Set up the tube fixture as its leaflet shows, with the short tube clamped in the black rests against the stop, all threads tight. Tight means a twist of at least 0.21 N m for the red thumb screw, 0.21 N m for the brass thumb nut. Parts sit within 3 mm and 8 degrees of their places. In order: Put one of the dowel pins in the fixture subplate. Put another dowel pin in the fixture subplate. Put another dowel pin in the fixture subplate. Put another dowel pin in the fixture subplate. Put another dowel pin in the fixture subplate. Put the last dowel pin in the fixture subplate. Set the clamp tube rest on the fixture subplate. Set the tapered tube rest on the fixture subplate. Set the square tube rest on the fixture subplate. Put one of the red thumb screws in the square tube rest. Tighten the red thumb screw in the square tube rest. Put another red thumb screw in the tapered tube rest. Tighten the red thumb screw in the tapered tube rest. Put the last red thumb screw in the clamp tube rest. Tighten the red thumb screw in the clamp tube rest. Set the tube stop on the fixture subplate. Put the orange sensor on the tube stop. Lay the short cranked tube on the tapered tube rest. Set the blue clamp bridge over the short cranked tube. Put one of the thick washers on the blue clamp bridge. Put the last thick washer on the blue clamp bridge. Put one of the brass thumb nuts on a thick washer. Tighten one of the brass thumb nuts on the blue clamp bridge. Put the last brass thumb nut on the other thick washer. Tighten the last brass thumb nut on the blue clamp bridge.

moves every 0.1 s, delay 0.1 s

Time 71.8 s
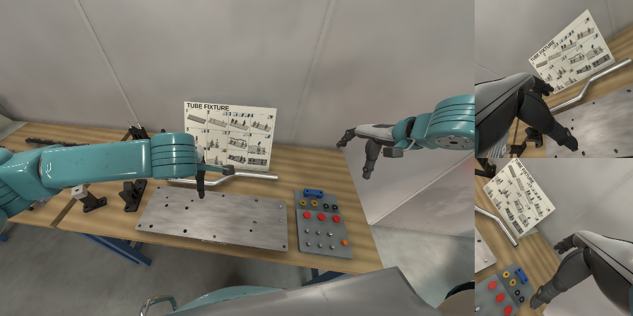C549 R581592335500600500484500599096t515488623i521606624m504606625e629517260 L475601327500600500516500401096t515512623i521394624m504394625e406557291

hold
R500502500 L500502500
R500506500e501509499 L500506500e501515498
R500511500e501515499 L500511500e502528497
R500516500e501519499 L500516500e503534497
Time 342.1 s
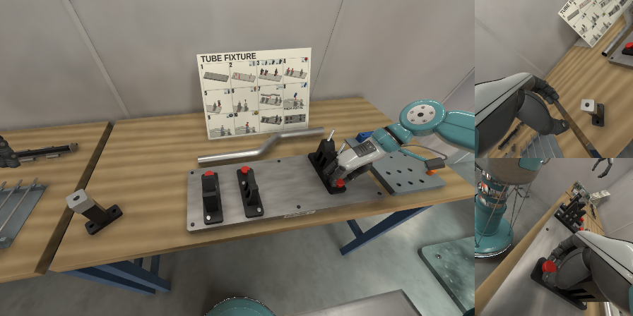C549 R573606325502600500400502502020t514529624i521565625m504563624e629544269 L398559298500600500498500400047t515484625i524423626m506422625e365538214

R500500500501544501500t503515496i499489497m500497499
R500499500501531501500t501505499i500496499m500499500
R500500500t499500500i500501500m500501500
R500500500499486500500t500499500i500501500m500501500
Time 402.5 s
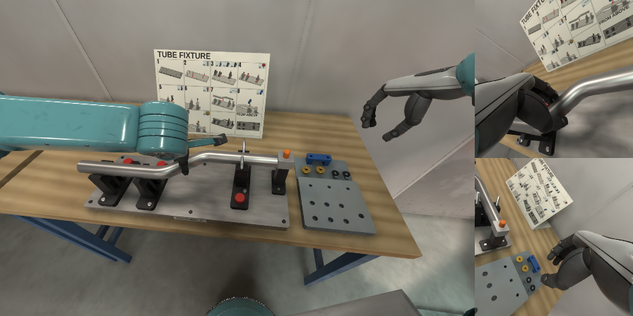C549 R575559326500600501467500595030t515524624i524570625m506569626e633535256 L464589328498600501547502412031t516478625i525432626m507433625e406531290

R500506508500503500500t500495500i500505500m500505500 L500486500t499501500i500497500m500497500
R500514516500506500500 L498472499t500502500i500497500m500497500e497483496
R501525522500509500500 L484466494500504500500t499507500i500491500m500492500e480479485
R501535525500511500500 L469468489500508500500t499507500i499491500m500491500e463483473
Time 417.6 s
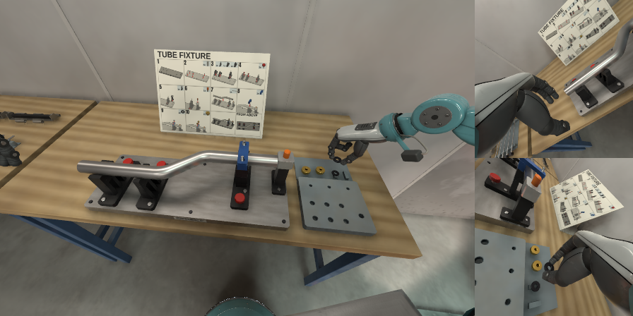C549 R572596339500600500425500567008t515531625i515563626m506544566e631542265 L397560298500600500499500400051t515486625i524420626m507421625e365536213

R454473500500495500500e486502530
R454475499499495500500e483503532
R453476499499495500500e480501534
R453478500500494500500
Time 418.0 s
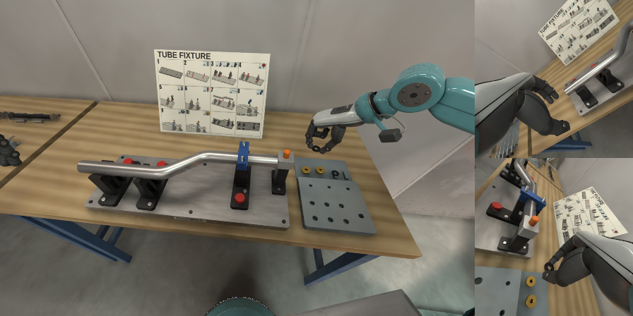C549 R553585340501600500421501561008t515531625i515563626m506545565e625543278 L397560298500600500499500400051t515486625i524420626m507421625e365536213

R452479500500494501500
R452480500500495501500
R451482500500495500500
R450485500500495500500
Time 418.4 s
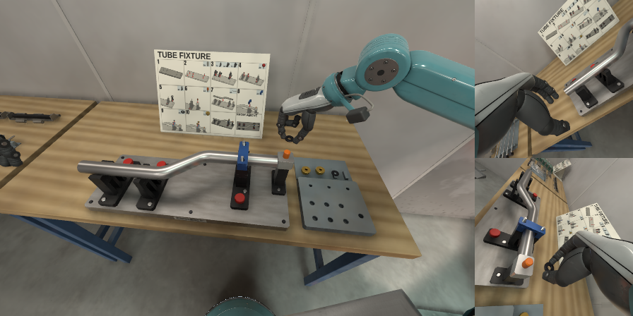C549 R532576340500600500416500554008t515531625i515563626m506545565e614543293 L397560298500600500499500400051t515486625i524420626m507421625e365536213

R449490500501495500500e461493530
R451497499501495500500e463495525
R464509499500496500500e473503516
R479519500500497501500e484509508
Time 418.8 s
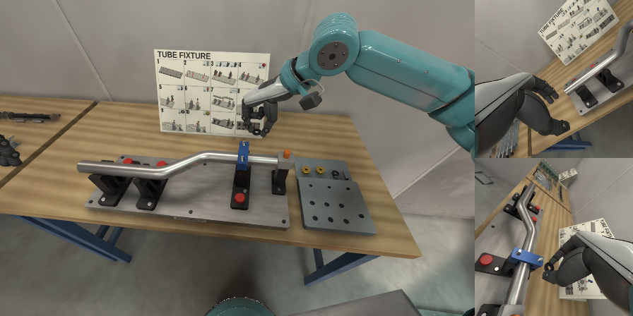C549 R510571340501600500412501548008t515531625i515563626m506545565e597540306 L397560298500600500499500400051t515486625i524420626m507421625e365536213

R491516500500498501500
hold
hold
hold
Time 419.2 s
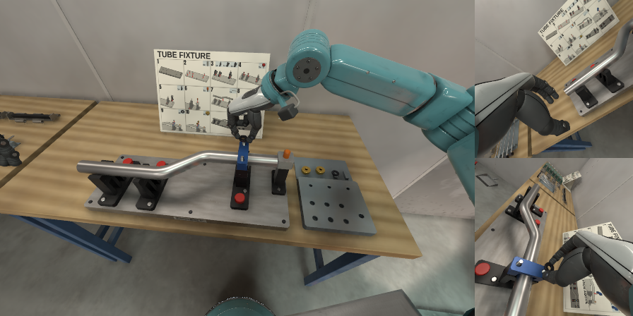C549 R504576340501600500411501545008t515531625i515563626m506545565e593543308 L397560298500600500499500400051t515486625i524420626m507421625e365536213

R502502500499500502500
R503505500499500504500
R503509500
R501511500500500501500
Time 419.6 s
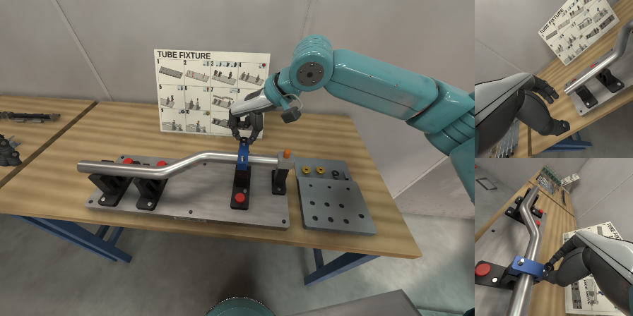C549 R505578340497600499411498545008t515531625i515563626m506545565e595544308 L397560298500600500499500400051t515486625i524420626m507421625e365536213

R500508500
R500503500
hold
hold
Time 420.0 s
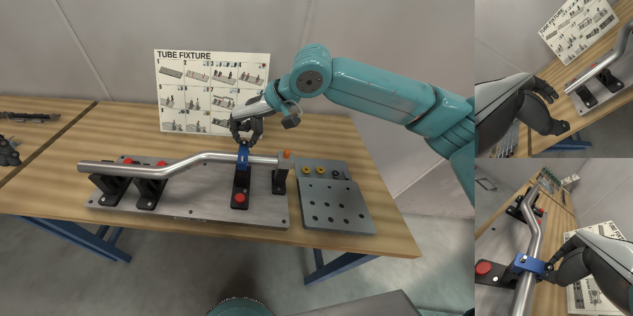C549 R505580340497600499411498545008t515531625i515563626m506545565e596546307 L397560298500600500499500400051t515486625i524420626m507421625e365536213

hold
Rt502506498i501493498
R500500500500501500500t500502500i500498500
Rt500499500i500501500
R500498500500500500500t500499500i500501500
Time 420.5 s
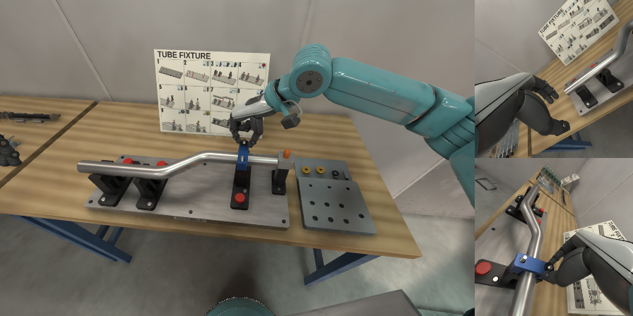C549 R505580340497600499411498545009t515530625i515564626m506545565e596546307 L397560298500600500499500400051t515486625i524420626m507421625e365536213

R501486500t500498500i500502500
R504473500500501500500t500498500i500502500
R519470500500503500500t500495500i500505500m500500502
R536477501500505499500t500494499i500506499m500499505
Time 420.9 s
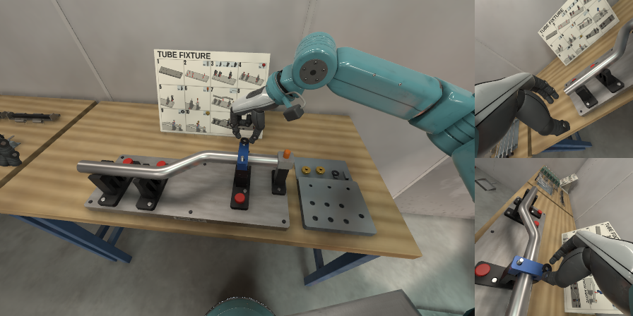C549 R506575340497600499411498546012t515528625i515566626m506545565e596543307 L397560298500600500499500400051t515486625i524420626m507421625e365536213

R548493501500506499500i500504499m500500504
R551508501500506500500i500501500m500499506
R551518501500506500500t501500500m500499505e537503467
R549522501500506499500i500499500e533502466
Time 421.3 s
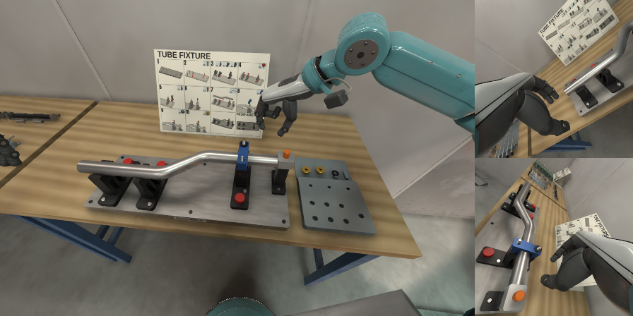C549 R524571340497600500415498553020t514523624i515571626m506544570e609542298 L397560298500600500498500400051t515486625i524420626m507421625e365536213

R548526501500506499500m500500502e528503466
R547527501500506499500
R547529501500506499500
R546530501500505499500
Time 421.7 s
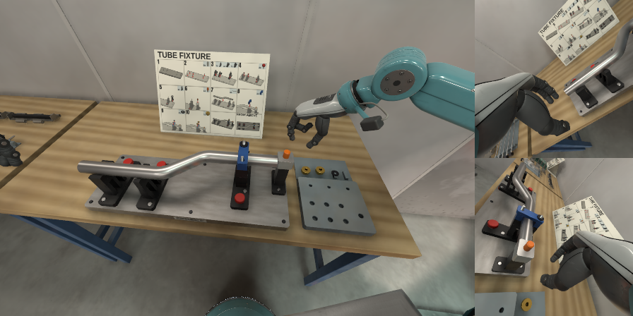C549 R545582340498600500420498561018t515523624i515571626m507543574e622543283 L397560298500600500498500400051t515486625i524420626m507421625e365536213

R544532500500505499500
R543533501500506499500
R543534501500506499500
R541534501500506499500
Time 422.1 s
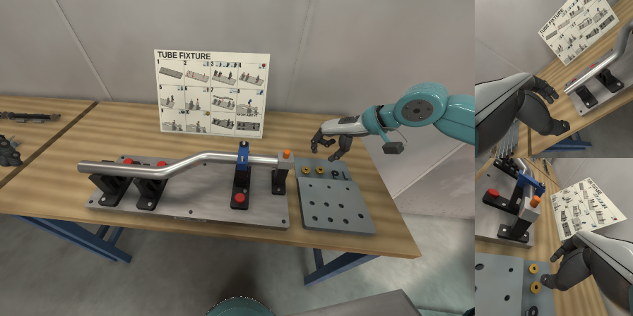C549 R565595340499600500426499567018t515523624i515571626m507543574e629543270 L397560298500600500498500400051t515486625i524420626m507421625e365536213

R533532500500505499500
R524527500500504499500
R513516500
R504505500500501500500
